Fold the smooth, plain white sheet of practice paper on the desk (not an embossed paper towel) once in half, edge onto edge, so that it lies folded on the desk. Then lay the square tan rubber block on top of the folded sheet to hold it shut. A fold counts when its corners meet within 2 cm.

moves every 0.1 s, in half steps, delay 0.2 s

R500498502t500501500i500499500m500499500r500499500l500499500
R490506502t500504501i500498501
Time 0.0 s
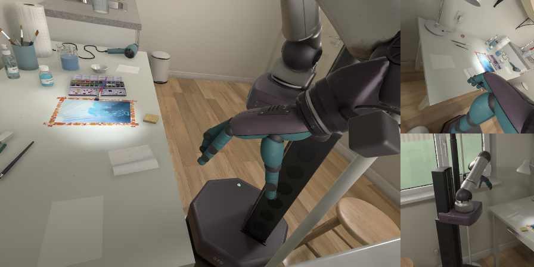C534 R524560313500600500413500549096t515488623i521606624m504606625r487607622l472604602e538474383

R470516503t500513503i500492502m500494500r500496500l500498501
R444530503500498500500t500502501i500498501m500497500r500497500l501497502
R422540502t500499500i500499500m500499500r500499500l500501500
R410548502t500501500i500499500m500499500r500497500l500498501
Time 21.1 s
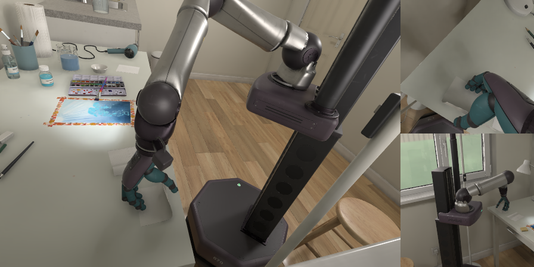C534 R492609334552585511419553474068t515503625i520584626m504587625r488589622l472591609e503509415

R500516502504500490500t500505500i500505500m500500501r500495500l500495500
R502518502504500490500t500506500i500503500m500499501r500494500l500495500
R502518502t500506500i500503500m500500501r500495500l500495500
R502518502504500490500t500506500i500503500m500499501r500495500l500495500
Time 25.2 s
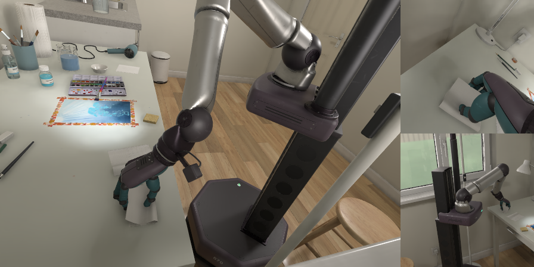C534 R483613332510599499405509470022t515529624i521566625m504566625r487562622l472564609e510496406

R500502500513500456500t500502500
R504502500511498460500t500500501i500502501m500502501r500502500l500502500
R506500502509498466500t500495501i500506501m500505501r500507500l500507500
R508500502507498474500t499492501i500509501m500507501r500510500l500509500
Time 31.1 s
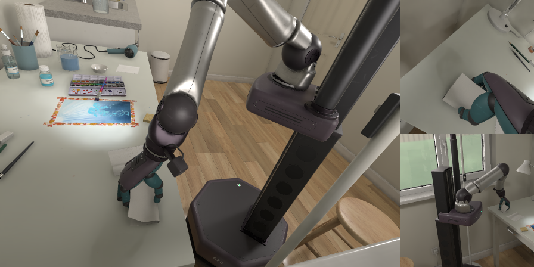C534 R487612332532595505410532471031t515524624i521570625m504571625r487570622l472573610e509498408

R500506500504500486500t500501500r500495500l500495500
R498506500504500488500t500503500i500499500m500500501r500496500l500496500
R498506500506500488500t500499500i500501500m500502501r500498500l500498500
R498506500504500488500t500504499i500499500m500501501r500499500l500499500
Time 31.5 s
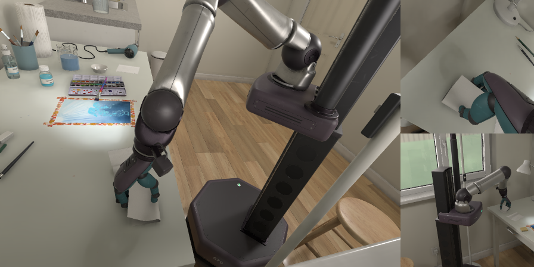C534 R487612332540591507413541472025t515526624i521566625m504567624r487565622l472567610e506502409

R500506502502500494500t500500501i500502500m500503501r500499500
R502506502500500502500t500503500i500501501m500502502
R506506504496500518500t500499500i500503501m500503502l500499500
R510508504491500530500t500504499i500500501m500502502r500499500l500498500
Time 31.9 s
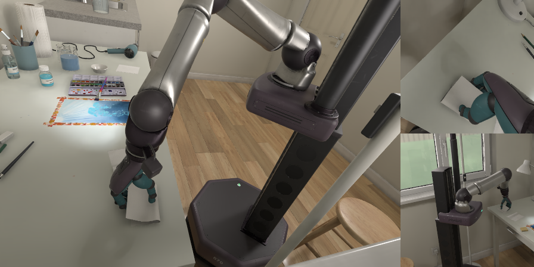C534 R486612332545589509415545473021t515528624i521564624m504565623r487563622l472566610e506504409

R514508506487500538500t500499500i500503501r500503500l500503500
R516508506487500540500t500498501i500506502m500504503r500505500l500505500
R516508508489500536500i501508502m499505503e541450449
R516508506491500530500t500496501i501511502m499508503r500504500l500504500e533466455
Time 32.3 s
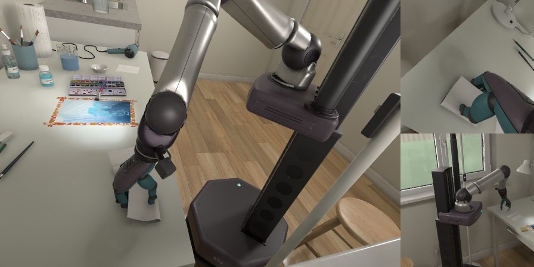C534 R486613332529596504409528471018t515529624i521561624m504563624r487564622l472566610e510495405

R514508506493500520500t500494501i501511502m499509502e519484470
R512508506494500512500t500490501i500512501m500512502r500504500l500504500e510496482
R512510506496500508500t500487501i500512501m500512502
R512510504498500506500t500485502m500511502
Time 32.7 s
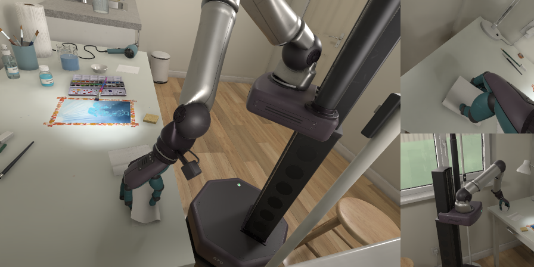C534 R487613332512599498405511470020t515532623i521567625m504566625r487569622l472571610e515490400

Rt500484502i500508501m500510502
Rt500482502
Rt500481502i500506500m500508502
R506510504t500482502
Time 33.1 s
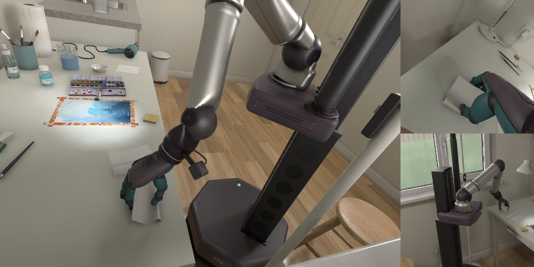C534 R488613333508600497405507470028t515530623i521573626m504571625r487572622l472574610e516489399

Rt500485502i500504500
Rt500500501i500499500m500502501r500496500l501496500
Rt500509499i500495500m500499500
hold
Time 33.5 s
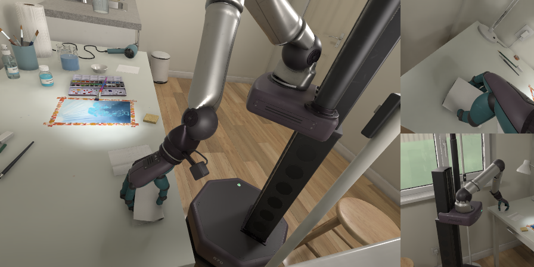C534 R488613333508600497405507470041t515518625i521575625m504572625r487572622l472574610e516489399

Rm500499500
Rt500508499
hold
hold
Ri500495499m500499500
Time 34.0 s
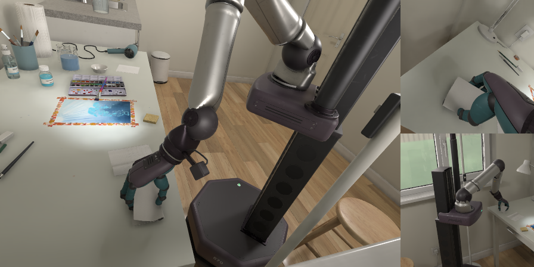C534 R488613333508600497405507470036t515522624i521575626m504572625r487568622l473570610e516489399

Rr500499500
Rl500499500
R506508504498500506500
R508506506494500518500t500502500i500497500r500502500l500502500
R508504504493500528500t500498500i500501500m500502501r500506500l500506500
R506502502491500528500t500496500m500503500r500507500l500507500
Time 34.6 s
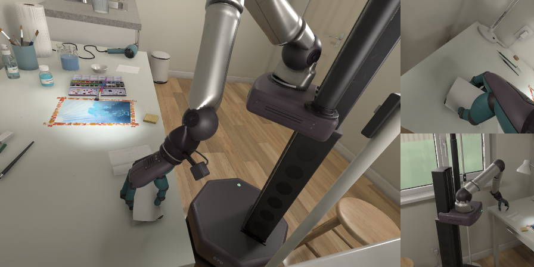C534 R488613333505600496405503470033t515523624i521571625m504572625r487567622l473570610e516490398

R502502500493500520500t499492500i500506500m500505500r500508500l500508499
R498504500t499492500i500507500m500504500
R496506500t499490500i500508500m500505500r500506500l500505500
R496506500t499490500i500506500
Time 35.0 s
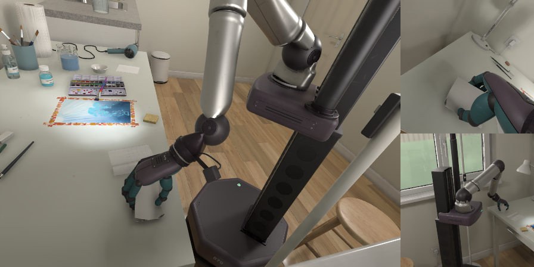C534 R488612333492599492405490470042t515519624i521577625m504576625r487576622l473579609e515491397

R496506500t499488500i500506500m500505500r500505500l500504500
R496506500t499488500i500502500l500503500
R496506500t499487500i500502500m500505500r500505500l500505500
R496504498t499488500
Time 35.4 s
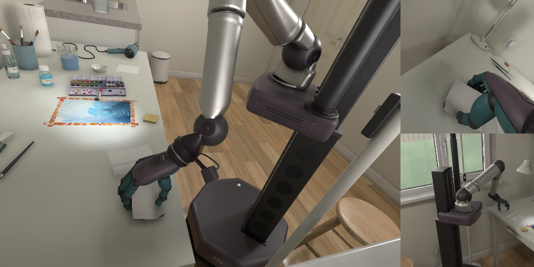C534 R486612332492599492405490470056t515512624i521583625m504581625r487582622l473584609e515491398

hold
hold
R504506502t500496500
R504506502t500498500
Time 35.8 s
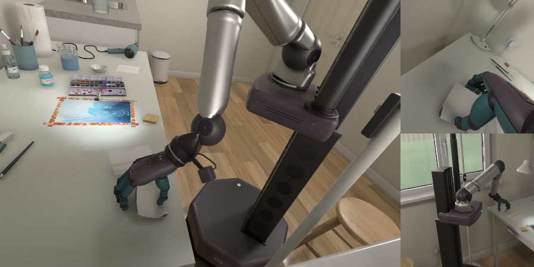C534 R485612332492599492405490470066t515504624i521584625m504584625r487585622l473587609e515491397

Rt500499501
Rt500500501
R504492502t500501501
R504464502t500502500
R506440502500488502500t500502500
R508428504504466500500t500503500
R512440508508442498500t500501500i500497500m500499500r500493500l500493500
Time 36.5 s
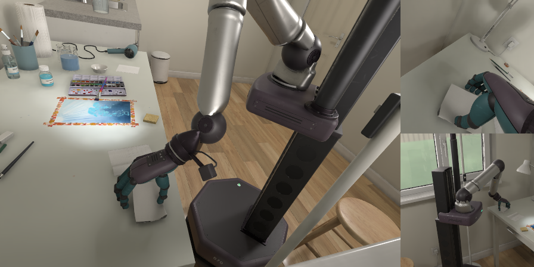C534 R485608332492599492406490469064t515506625i521584625m504584625r487586622l473587609e517487399

R514458510510424496500t500502499i500501500m500501500r500501500l500498500
R518474512512414496500t500502499i500499500m500500501r500502500l500503500
R518482512512410494500t500501500i500502500m500501500
R518488512512408496500
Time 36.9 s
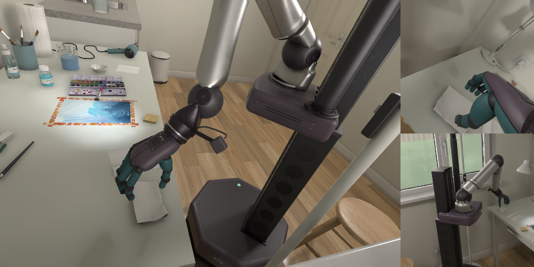C534 R488599333496600495425494434061t515508624i521584625m504585625r487585622l472586610e520478407

R520496513508408496500
R522504515504408498500
R522512517502410498500
R520516515500414498500e463544529
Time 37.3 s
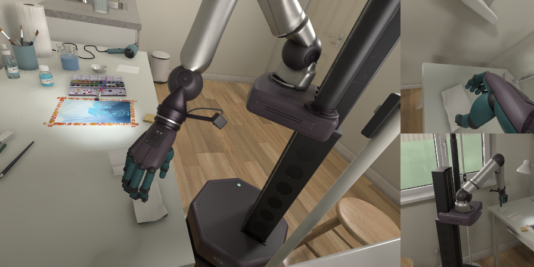C534 R491598335500600500470500405062t515508625i521585625m504585625r487586622l473588610e519478413

R518516512500426498500e470540513
R514512510498444500500e480530505
R510506506498468500500e488518500
Re494510498
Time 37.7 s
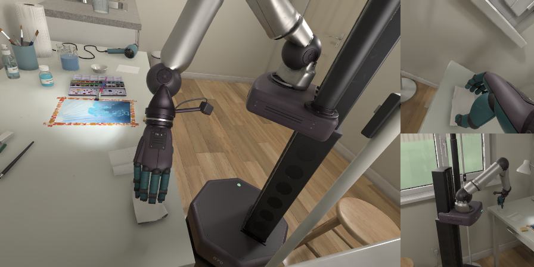C534 R494601338500600501516501401062t515508625i521585625m504585625r487586622l473588610e513484417

hold
hold
R502514498500496500500
R502530496500490500500
R502542494500484500500
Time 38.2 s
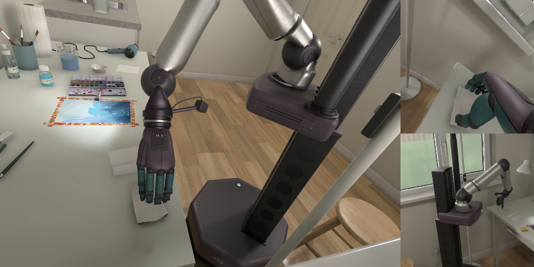C534 R495602338500600500522500402062t515508625i521585625m504585625r487586622l473588610e513485417

R504544494500484500500
R506536498
R506528500
R506520502
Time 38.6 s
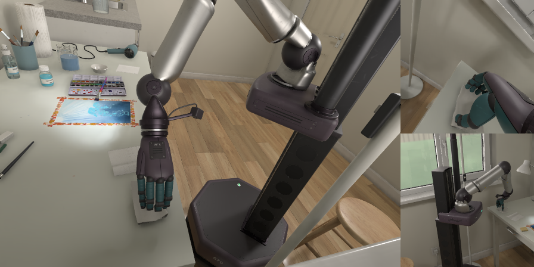C534 R495608337500600500530500405062t515508625i521585625m504585625r487586622l473588610e509492415

R506518504
R508518504
R506518504
Ri500499501
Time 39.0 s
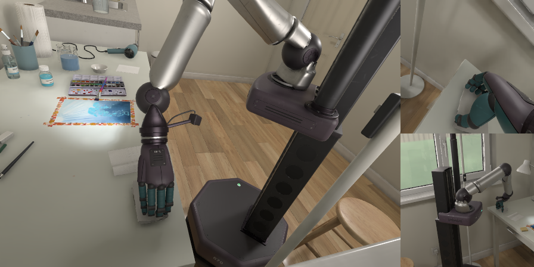C534 R495612337500600500531500405063t515508625i521586625m504585625r487586622l473588610e508494415

hold
Ri500499501
Ri500499500
Rt499501500m500501501
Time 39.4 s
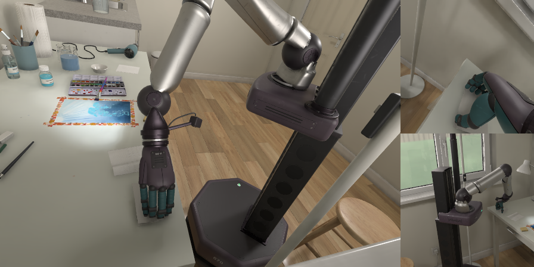C534 R496613337500600499531499405062t515508624i521586626m504585625r487586622l473588610e508495415

hold
Ri500498500
R502502502
R500480506
R498456516i500499500
R491440546502504500500m500501500
R484438578500510500500t500499500i500501500r500501500l500501499
R475450611500514500500
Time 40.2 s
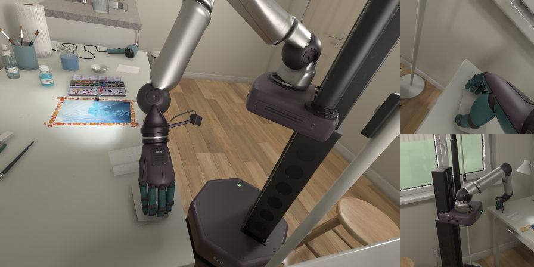C534 R495609339500600500531500405062t514509624i521584626m504586626r487586622l473588610e510490418

R469464631500516500500t501499500i500502500l500501500
R468472641500518500500i500501500
R466476643500518500500i500501500e528470593
R466478643500518500500t500499500
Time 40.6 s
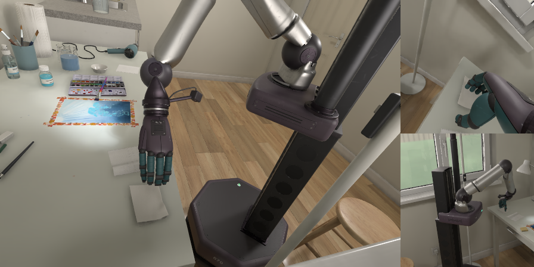C534 R491601357500600500523500403063t515508624i521586626m504586626r487587622l473590609e513483435

R466486643502516500500m500501500r500501500
R468494643502516500500
R466502643502516500500t500499500i500501500l500501500
R466508643500518500500
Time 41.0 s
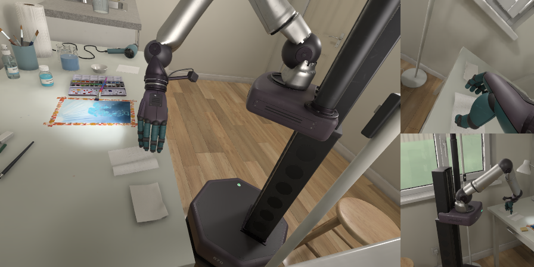C534 R484598382500600500512500401064t515507624i521586626m504587626r487587622l473589609e519479450

R466512645500518498500
R466514645500518500500
R468514641500516500500
R473512621502514500500e515516546
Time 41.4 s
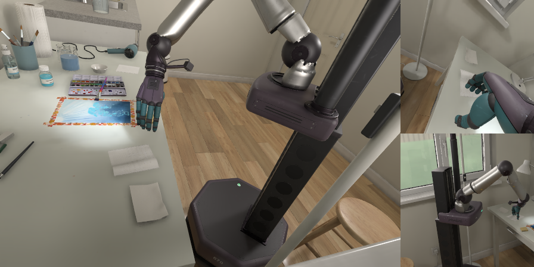C534 R478599407500600500502500400065t515507624i521587626m504587626r487588622l473589609e523480464

R480510593502510500500e509512530
R489506552500506500500e504508514
R497502524e502504506
Re500502500
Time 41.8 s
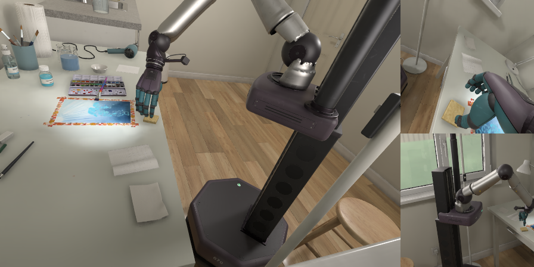C534 R473601426500600500494500400065t515507624i521587626m504587626r487588622l473589609e526483471

hold
hold
R502518502502502500500
R504538504t500501500l499500500
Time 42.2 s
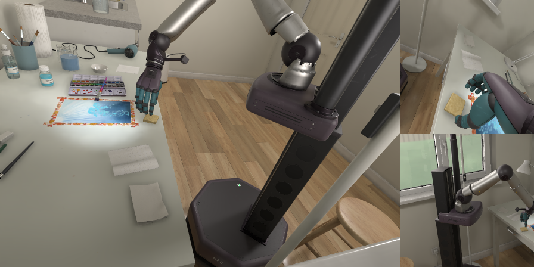C534 R473602428500600500494500400065t515507624i521587626m504587626r487588622l473589609e526483471

R506550504500502500500i500499500l500501500
R504546504i499500500r500499500l500500499
R504534502t500506500i500497500m500498500l500500499
R504526500t500501500i500501500m500500499
